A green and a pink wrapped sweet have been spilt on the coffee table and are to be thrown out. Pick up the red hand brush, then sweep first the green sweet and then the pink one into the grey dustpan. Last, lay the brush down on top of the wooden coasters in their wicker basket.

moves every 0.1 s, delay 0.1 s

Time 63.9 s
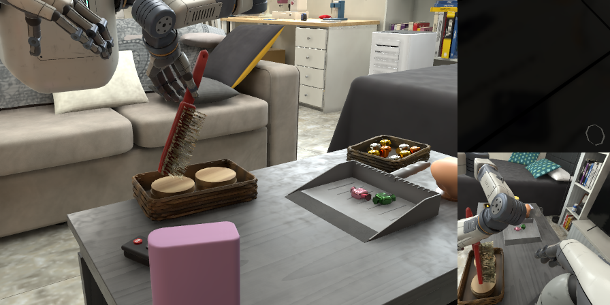C519 R439517429509588546600493494096t515488623i521606624m504606625r487607622l472604602e350502416 L482547487544587523548499412016t516466623i522434623m505434623r488421622l472419609e513496500

L498507498498497505500e501498503
L498514496497495509500e503497507
L504516500495495511500e506496516
L510515506494497512500e509496526
L516516510492499514500e510497535
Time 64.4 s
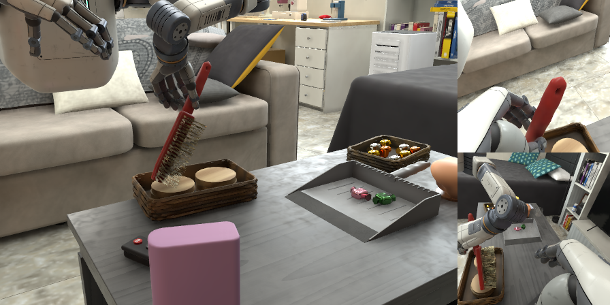C519 R439517429509588546600493494096t515488623i521606624m504606625r487607622l472604602e350502416 L482553486531593521553501415016t516466623i522434623m505434623r488421622l472419609e514495503

L519517512491500515500
L521518513491500515500
L522519512491500515500
L520520510490500515500
L518521509490501515500
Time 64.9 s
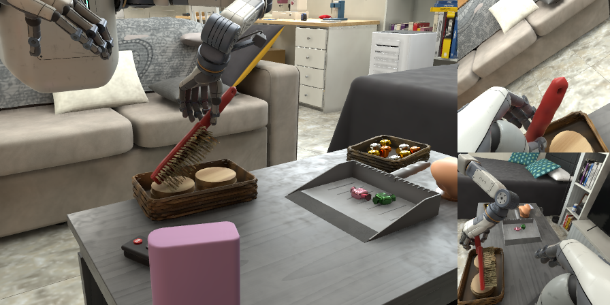C519 R439517429509588546600493494096t515488623i521606624m504606625r487607622l472604602e350502416 L492564492503600505553503415016t516466623i522434623m505435623r488421622l472419609e518496524

L517523509491501515500
L515524509491500515500
L513524507491500515500
L512525506491500514500
L511524505492500513500
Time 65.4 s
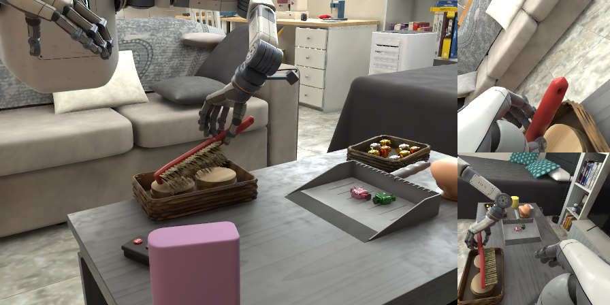C519 R439517429509588546600493494096t515488623i521606624m504606625r487607622l472604602e350502416 L499577495475596488552503415016t517466623i522434623m505435623r488421622l472419609e517500536

L510522506492500512500
L506518504493501510500
L503515502494501508500
L502513501495500508500
L503511502496500507500
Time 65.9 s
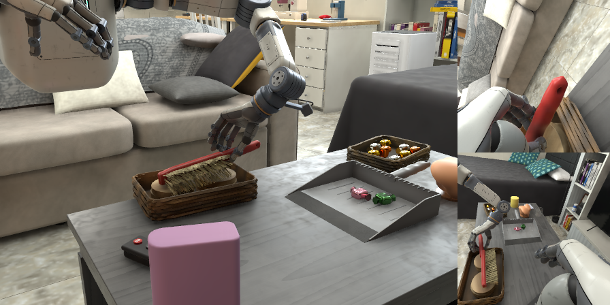C519 R439517429509588546600493494096t515488623i521606624m504606625r487607622l472604602e350502416 L502587497457587477551503414016t517466623i522434623m505435622r488421622l472419609e517504535

L502510501496500506500
L502508501496500505500
L501504500
hold
hold
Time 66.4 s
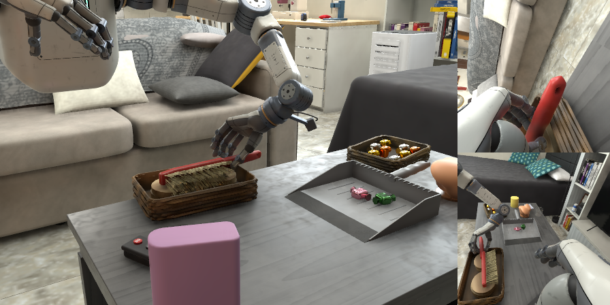C519 R439517429509588546600493494096t515488623i521606624m504606625r487607622l472604602e350502416 L502591497449581472551503414016t517466623i522434623m505435622r488421622l472419609e516508533

Lt498496498i500494500m500493500
Lt495517500i499494499m501494498
Lt496519500i499494499m501494498
Lt497521500i499494498m501494498
Lt498509500i500494501m499494502
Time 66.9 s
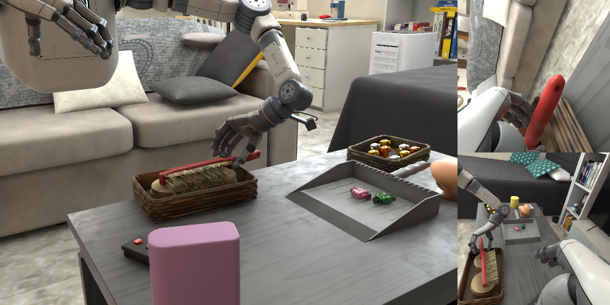C519 R439517429509588546600493494096t515488623i521606624m504606625r487607622l472604602e350502416 L502591497449581472551503414037t513480623i522428622m506429621r488421622l472419609e516508533

Lt499500501i500499502m499498503
Li500503501m499501502
Li500503502m499501503
Li500500501
hold
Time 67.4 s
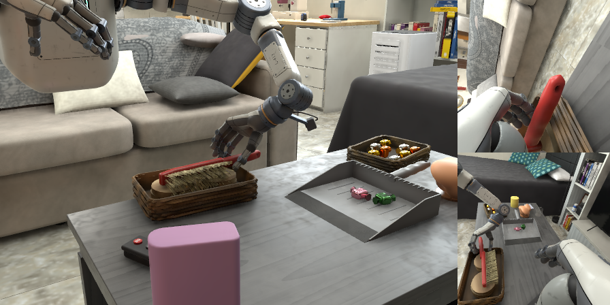C519 R439517429509588546600493494096t515488623i521606624m504606625r487607622l472604602e350502416 L502591497449581472551503414042t512483624i522426624m504425624r488421622l472419609e516508533

Li500499501
L500501500
L501499501
L503491502
L505481503
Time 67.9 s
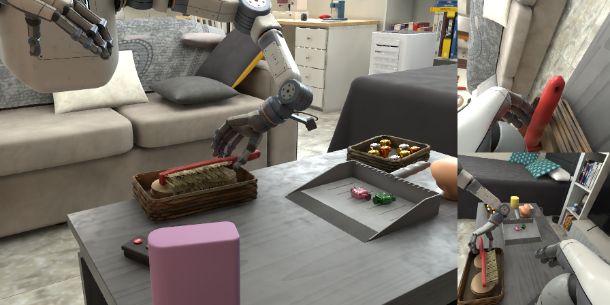C519 R439517429509588546600493494096t515488623i521606624m504606625r487607622l472604602e350502416 L503591498449581472551503414043t512483624i522425625m504425625r488421622l472419609e516508533

L506474504
L508471504
L510465504
L511460504
L511460503
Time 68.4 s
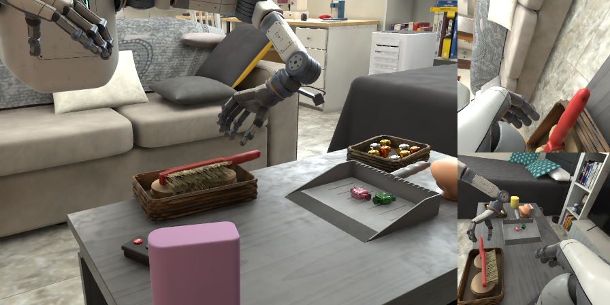C519 R439517429509588546600493494096t515488623i521606624m504606625r487607622l472604602e350502416 L507574500449582472551502414043t512483624i522425625m504425625r488421622l472419609e516501540

L511464502
L509473502
L507482502
L504490501
hold
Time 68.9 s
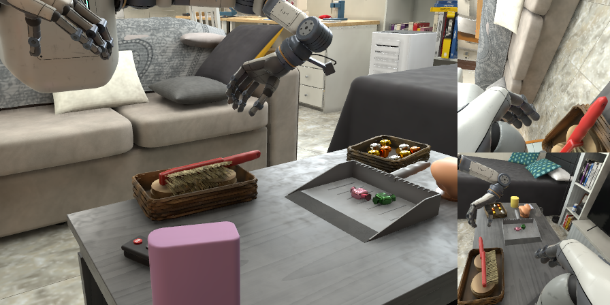C519 R439517429509588546600493494096t515488623i521606624m504606625r487607622l472604602e350502416 L512559501449582472551502414043t512483624i522425625m504425625r488421622l472419609e516497545

hold
hold
hold
hold
hold
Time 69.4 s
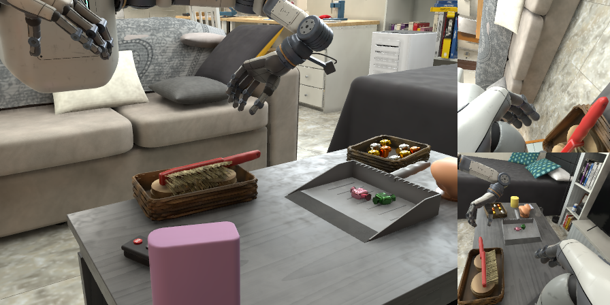C519 R439517429509588546600493494096t515488623i521606624m504606625r487607622l472604602e350502416 L512559501449581472551503414043t512483624i522425625m504425625r488421622l472419609e516497545

hold
hold
hold
hold
hold
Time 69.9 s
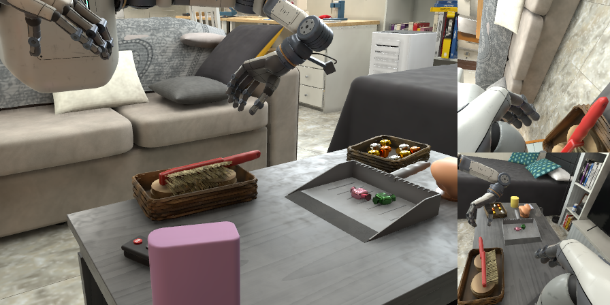C519 R439517429509588546600493494096t515488623i521606624m504606625r487607622l472604602e350502416 L512559501449581472551503414043t512483624i522425625m504425625r488421622l472419609e516497545

hold
hold
hold
hold
hold
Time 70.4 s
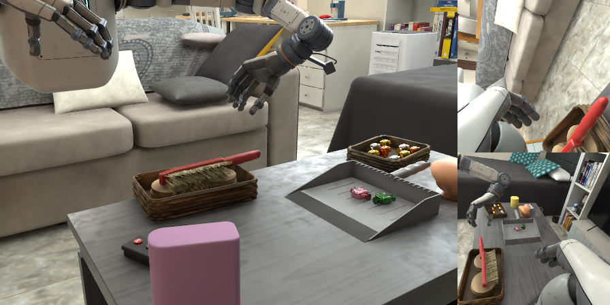C519 R439517429509588546600493494096t515488623i521606624m504606625r487607622l472604602e350502416 L512559501449581472551503414043t512483624i522425625m504425625r488421622l472419609e516497545

done
